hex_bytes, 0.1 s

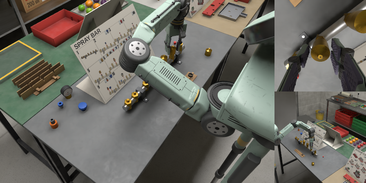R 181 720 932, 0 100 1, -96 0 -28, 43. Base. Camera 830, 0 75 67, 100 0 0

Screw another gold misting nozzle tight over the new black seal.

7FC8057F97FC7FD560A4E800800800
